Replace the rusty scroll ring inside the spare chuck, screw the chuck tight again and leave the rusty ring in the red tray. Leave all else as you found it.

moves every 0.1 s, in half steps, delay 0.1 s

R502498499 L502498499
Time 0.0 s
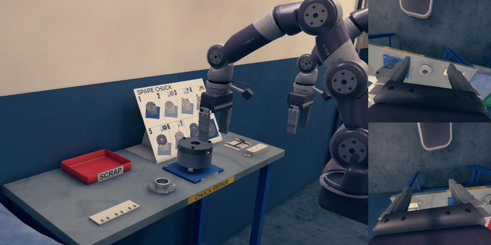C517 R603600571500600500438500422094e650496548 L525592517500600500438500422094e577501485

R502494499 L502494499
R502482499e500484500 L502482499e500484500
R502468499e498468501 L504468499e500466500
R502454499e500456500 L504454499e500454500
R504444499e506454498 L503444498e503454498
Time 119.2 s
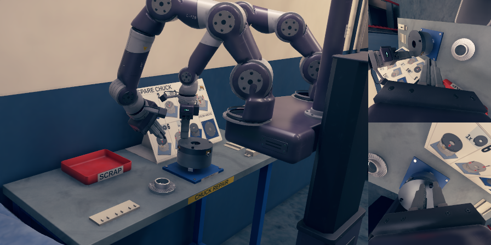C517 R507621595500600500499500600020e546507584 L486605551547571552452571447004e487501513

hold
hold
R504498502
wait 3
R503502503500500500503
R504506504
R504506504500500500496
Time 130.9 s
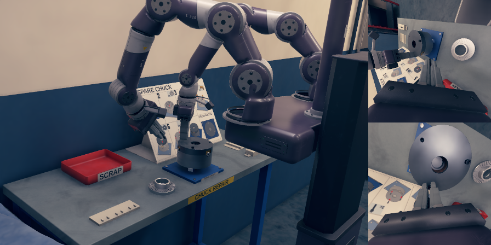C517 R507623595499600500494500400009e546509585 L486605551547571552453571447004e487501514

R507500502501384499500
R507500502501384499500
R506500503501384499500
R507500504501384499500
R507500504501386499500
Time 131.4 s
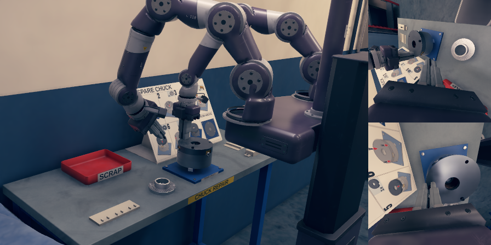C517 R507623595500600500584500445009e546509585 L486605551547571552453571447004e487501514

R505500506501384499500
R505500506500384500500
R505500506500384500500
R504500504501384501500
R504500504503390500500
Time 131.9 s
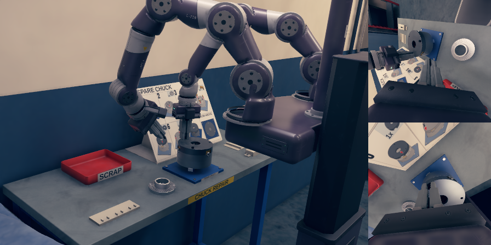C517 R507623595500600499589500545009e546509585 L486605551547571552452571448004e487501514

R504500504503416500500
R504500504500446500515
R503500503500474500508
hold
hold
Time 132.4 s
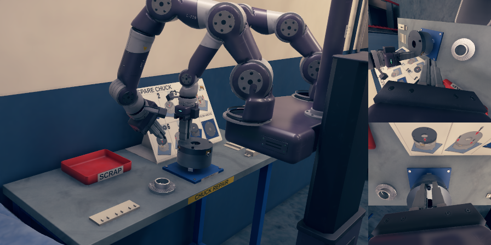C517 R507624596500600500552500585017e546509585 L486605551547571552452571447004e487502514

hold
hold
hold
hold
R503498503500514500500
R503498500500536500500
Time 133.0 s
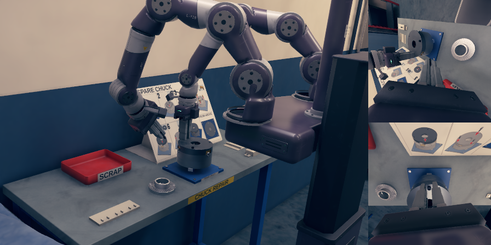C517 R507623596500600500553500585017e546509585 L486605551547571552453571447004e487501514

R503498500500570500500
R503498500501598501500
R503498500501612501500
R503498500500616500500
R503498500500616500500
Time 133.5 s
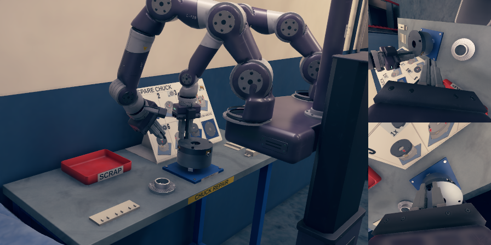C517 R507623596500600500594500534017e546509585 L486605551547571552453571447004e487501513

R503498500500616500500
R503498500500616500500
R503498500500616500500
R503498500500616500500
R503498500500616500500
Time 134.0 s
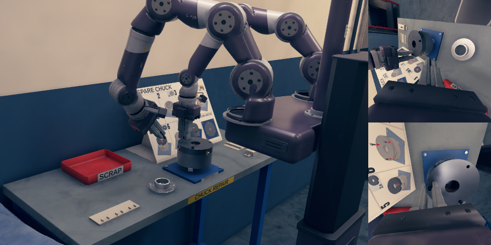C517 R507623596500600500576500436017e546509585 L486605551547571552453571447004e487501513

R503498500500616500500
R503500500500616500500
R504498499500614500500
R504498499501614501500
R503498500501616501500
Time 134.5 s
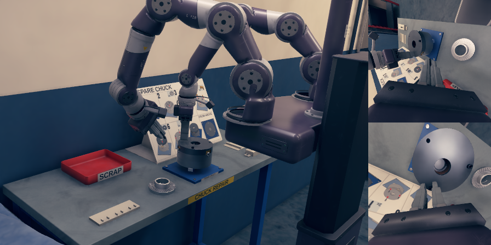C517 R507623596501600500483500402017e546509585 L486605551547571552453571447004e487501513

R503498500500616500500
R503498500499616501500
R503498500499616501500
R503498500500616500500
R503498500500616500500
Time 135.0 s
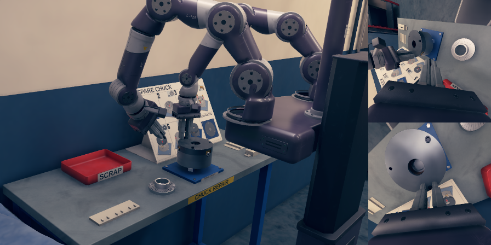C517 R507623596500600500406500466017e547509585 L486605551547571552453571447004e487501513

R503498500501616501500
R503498500501616501500
R503500500500616500500
R503500500500616500500
R503498500500616500500
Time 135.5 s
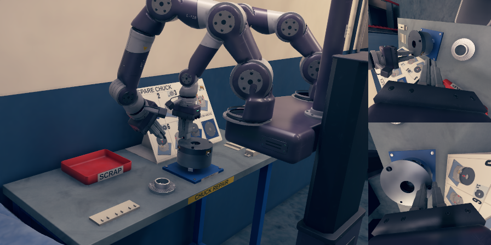C517 R507623596500600500423500564017e546509585 L486605551547571552452571447004e487501513

R501498499501610501500
R503498500501584501500
R504498499500554500500
R503498500500526500500
hold
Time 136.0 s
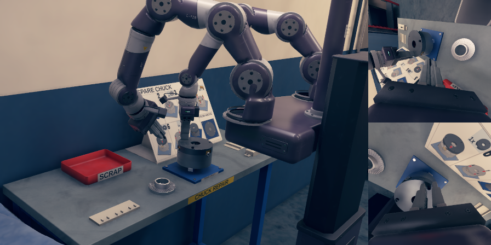C517 R507623596500600500496500600017e546509585 L486605551547571552452571447004e487501513

R503498500
R503498500500500500483
hold
hold
hold
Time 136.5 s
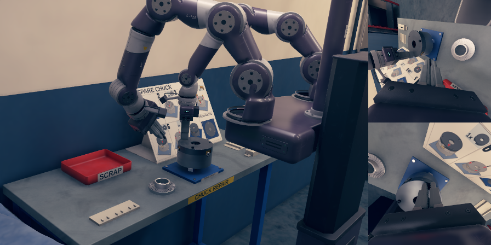C517 R507623595501600500500500600009e546509585 L486605551547571552453571448004e487501513

R503498503500496503500
R503498503500484503500
R503498503500466500500
R503498503501432499500
R504498502500402500500
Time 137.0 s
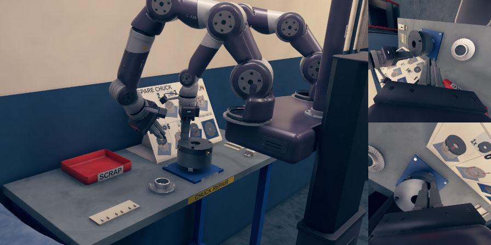C517 R507623595500600500483500598008e547509585 L486605551547571552453571447004e487502514

R504498502500386500500
R504498502500382500500
R504498502500382500500
R504498502500384500500
R504498502500384500500
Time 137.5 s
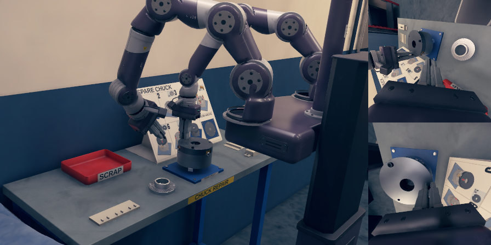C517 R507623596500600500407500537008e547509585 L486605551547571552453571447004e487501514

R504498502500382500500
R504498502500382500500
R504498502500382500500
R504498502500382500500
R504500502500384500500
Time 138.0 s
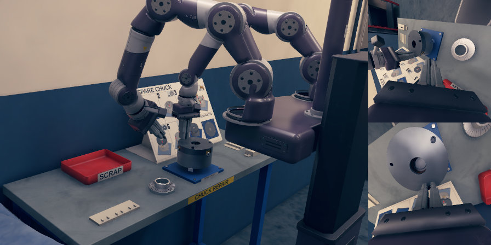C517 R507623596500600500422500438008e547509585 L486605551547571552453571447004e487501514

R504500502500384500500
R507500502501382499500
R506500503501382499500
R506500503500382500500
R506500503500384500500
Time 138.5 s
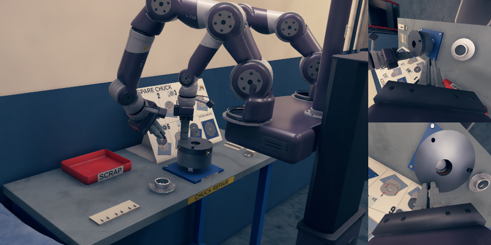C517 R507623595500600500514500401008e547509585 L486605551547571552453571448004e487501514

R506500503500384500500
R506500503503382500500
R506500503503382500500
R506500503501382499500
R504500504500382500500
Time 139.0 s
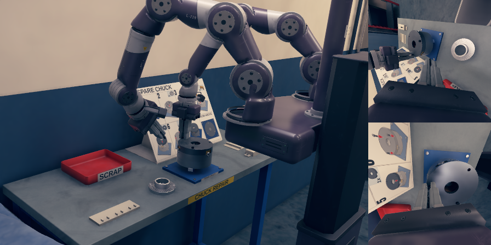C517 R507623595500600500593500463008e547509585 L486605551547571552453571448004e487501514

R504500504500382500500
R504500504501384501500
R504500504501384501500
R504500504501388501500
R504500504500412500500
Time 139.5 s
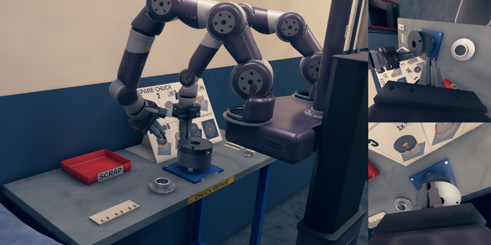C517 R507623595500600500579500561008e547509585 L486605551547571552452571448004e487501514

R504500504501444499514
R504500504503472500509
R504500502501490501500
hold
hold
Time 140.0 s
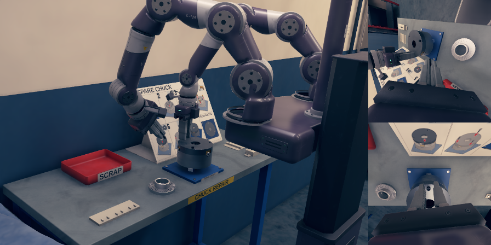C517 R507623596500600500552500585022e547509585 L486605552547571552452571447004e487501514

hold
hold
hold
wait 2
R503498500500516500500
R503498500500536500500
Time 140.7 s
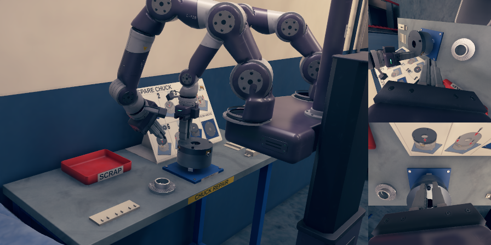C517 R507623596500600500553500585017e547509585 L486605551547571552452571447004e487501514

R503498500500570500500
R503498500500598500500
R503498500500612500500
R501500499500616500500
R501500499501616501500
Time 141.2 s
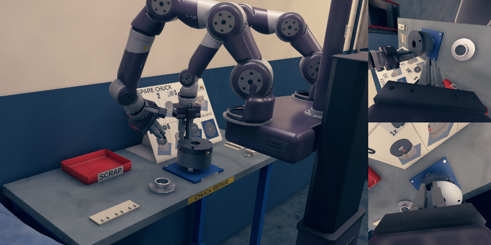C517 R507623596500600500594500534017e547509585 L486605551547571552453571447004e487501513

R501498499501616501500
R503498500500616500500
R503498500500616500500
R501498501500616500500
R503496500500616500500
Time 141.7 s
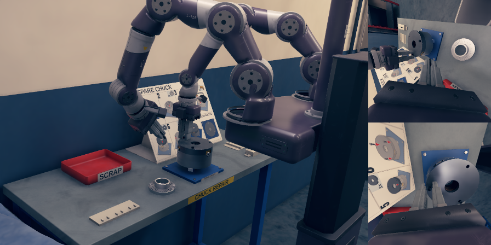C517 R507623596500600500576500436017e547509585 L486605551547571552452571447004e487501513

R503498500500616500500
R503498500500614500500
R503498500500614500500
R504498502501616501500
R503498500501616501500
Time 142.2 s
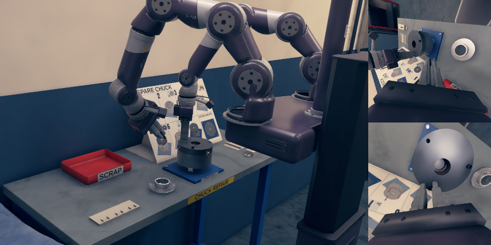C517 R507623596501600500483500401017e547509585 L486605551547571552452571447004e487501513

R503498500499616501500
R503498500499616501500
R501498501500616500500
R503498500500616500500
R503498500501616501500
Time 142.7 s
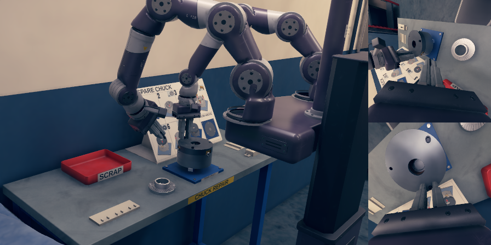C517 R507623596501600500406500466017e547509585 L486605551547571552452571447004e487501513

R503498500501616501500
R503498500500616500500
R503500500500616500500
R503500500501616501500
R503498500501616501500
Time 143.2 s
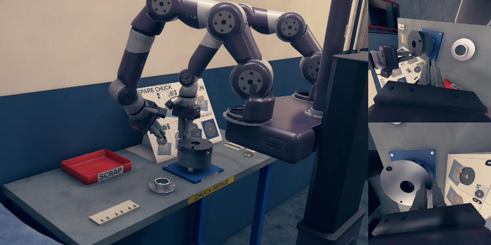C517 R507623596501600500424500564017e547509585 L486605551547571552452571447004e487501513

R504498499500610500500
R503498497500584500500
R500498497501554501500
R501498499501526501500
hold
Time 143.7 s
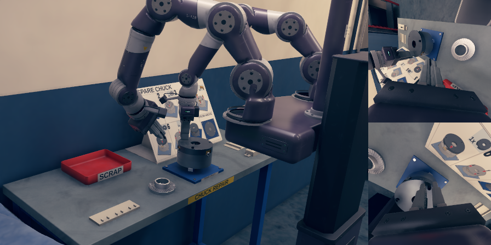C517 R507623595500600500496500600017e547509585 L486605551547571552452571447004e487501513

hold
R503498500499500501483
hold
R503498500500500500500
hold
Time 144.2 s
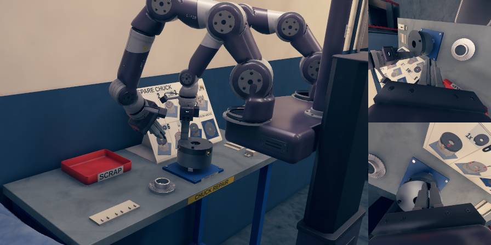C517 R507623595500600500500500600009e547509585 L486605551547571552452571447004e487501513

R503498500500496500500
R503498500500484500500
R503498500500466500500
R503498500500432500500
R501498499500402500500
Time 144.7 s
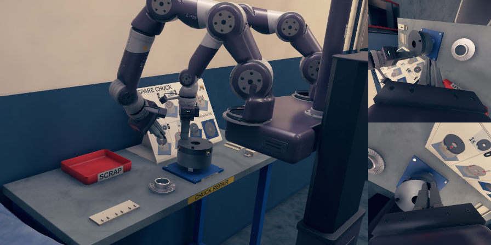C517 R507623595500600500488500599009e547509585 L486605551547571552452571447004e487501513

R501498499500388500500
R501498499500384500500
R501498499500384500500
R503498497500384500500
R504498499500384500500
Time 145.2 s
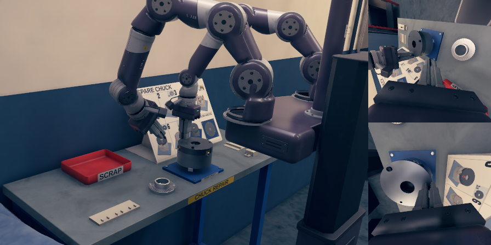C517 R507623595500600501411500546009e547509584 L486605551547571552452571447004e487501513

R504498499499384499500
R504498499499384499500
R504498499499384499500
R504498499500384500500
R504498499500384500500
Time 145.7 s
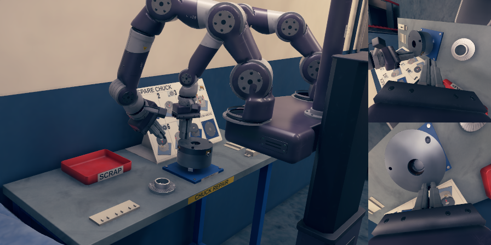C517 R507623595500600500416500446009e547509585 L486605551547571552453571447004e487501513

R504498499500384500500
R504498499499384499500
R503498500500384500500
R503498500500384500500
R503498500500386500500
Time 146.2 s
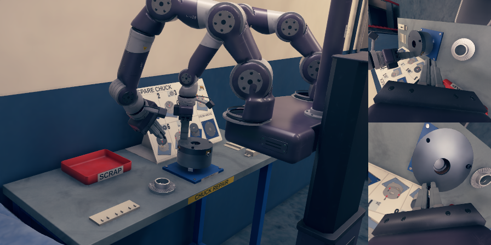C517 R507623595500600500505500400009e547509585 L486605551547571552453571447004e487501513

R503498500500386500500
R504498502500384500500
R504498502500384500500
R504498502500384500500
R503498500500384500500
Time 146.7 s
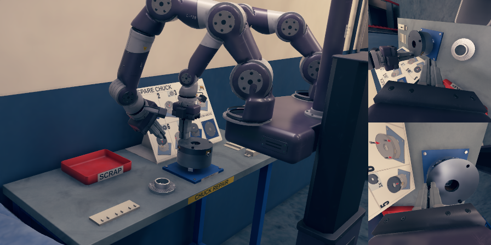C517 R507623595500600500589500454009e547509585 L486605551547571552453571447004e487501513

R503498500500384500500
R503498500501384501500
R503498500501384501500
R503498500500390500500
R503498500500416500500
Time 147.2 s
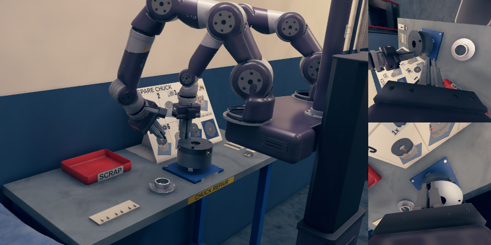C517 R507623595500600500584500554009e547509584 L486605551547571552452571447004e487501514

R503498500500446500500
R503498500500474500500
hold
R503498500
hold
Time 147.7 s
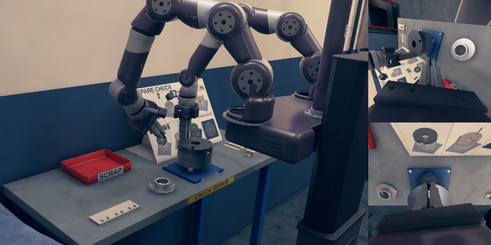C517 R507623595500600500553500585009e547509584 L486605551547571552452571447004e487501514

hold
R503496500
hold
R503494500
R503494500
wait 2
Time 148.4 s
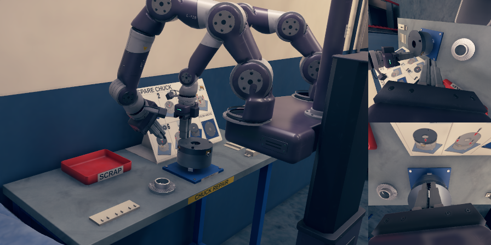C517 R507622595500600500553500585009e547509584 L486605551547571552453571447004e487501513

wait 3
R503496500
R503492500
R503486500
R504480502
R504478502
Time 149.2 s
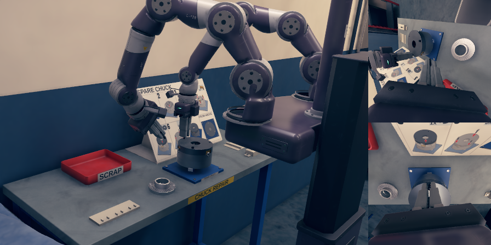C517 R507620595500600500553500585009e547508584 L486605551547571552453571447004e487501513

R504478499
R503478500
R503478500
R506476503500506500500
R514474506500516500500
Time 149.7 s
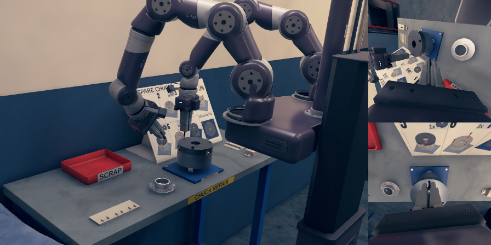C517 R507615596500600500553500585009e549504584 L486605551547571552453571447004e487501513

R525476512500530500500
R538480517500546500500
R553488521500558500500
R564496524500566500500
R570502525499568499500
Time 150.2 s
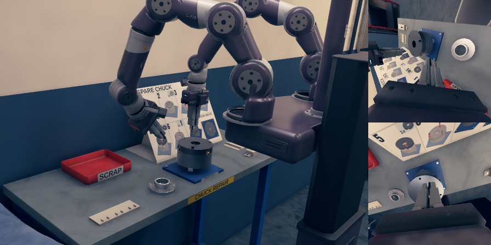C517 R516610600499600500581500559009e555498585 L486605551547571552453571448004e487502513

R570504525499570499500
R570504525501570499500
R569502526501570499500
R569500526501568499500
R569500526500568500500e525486523
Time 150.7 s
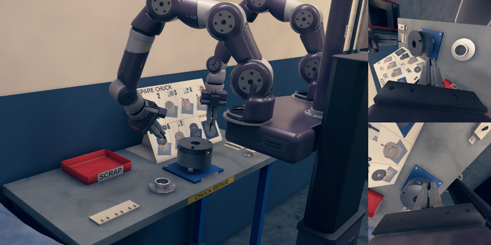C517 R533611606500600500600500499009e563493590 L486605551547571552453571448004e487502513

R570500527500570500500
R569502529500570497500
R568508532500570497500
R566510534501568499500
R563516540501568499500
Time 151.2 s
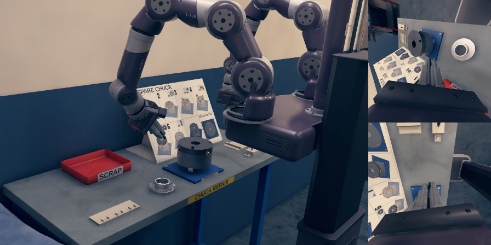C517 R551613614500600500580500440009e571491597 L486605551547571552452571447004e486501514

R561522544501570499500
R561524550501570499500
R561522550501570499500
R562522548501568499500
R562522548503568500500
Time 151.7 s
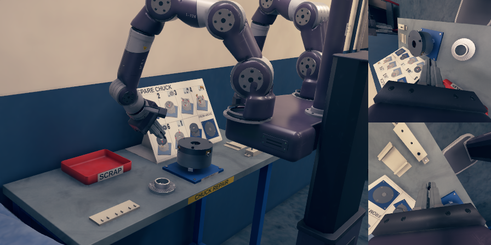C517 R566618625500600499529499404009e578494608 L486605551547571552452571447004e486501514

R562522548501570499500
R561522547501570499500
R561524547501568499500
R560526546501566499500
R548534540501560499500
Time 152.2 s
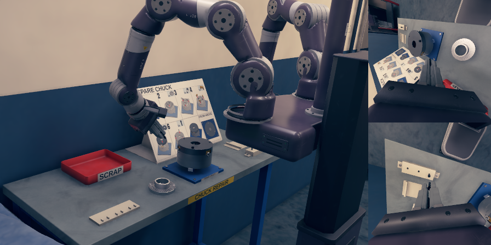C517 R582625638500600500468500405009e588500618 L487605551547571552452571447004e486501514

R536542529501552499500
R521544519503542500500
R510542510501530501500
R504532504500518500500
R503522500
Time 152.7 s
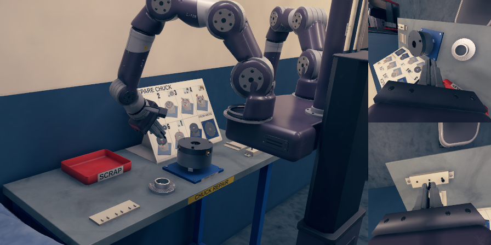C517 R588635643500600499434500425009e593509626 L487605552547571552452570447004e486501514

R501512499
R501506499
R500502500
hold
hold
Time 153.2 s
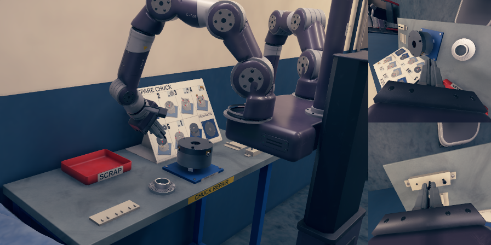C517 R588638644500600500433500426009e593513628 L487605551547571552452571447004e486501514

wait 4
R500498497
hold
hold
hold
R501502499
R500504497
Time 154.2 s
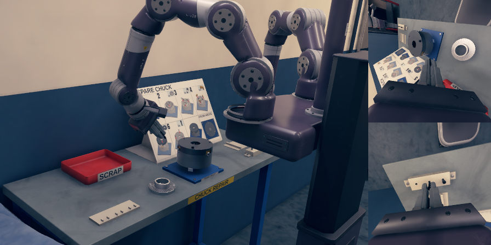C517 R588638643500600500433500426009e593513628 L487605551547571552452571447004e486501514

R500504497
R501504499
R501504499
R501504499
R500504500
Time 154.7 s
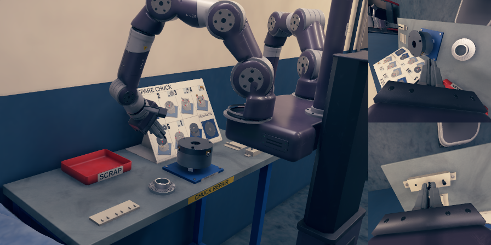C517 R588640643500600500433500426009e592514628 L487605551547571552452571447004e486501514

R500504500
hold
hold
hold
R500502497
R500506497
